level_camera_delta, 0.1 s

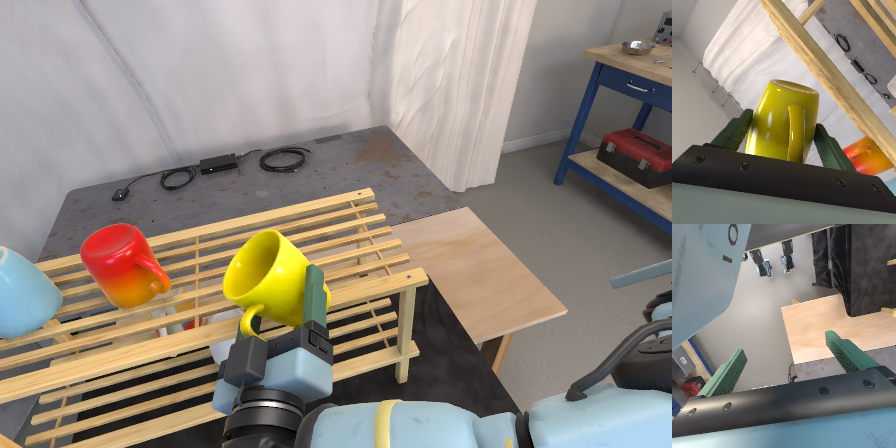R 555 206 574, 0 100 0, -96 0 -29, 110. L -84 331 278, 0 -6 100, -83 55 3, 83. Camera 702, -5 64 77, 100 7 0

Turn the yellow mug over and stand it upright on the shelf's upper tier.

R500500500 L508497535497504532490
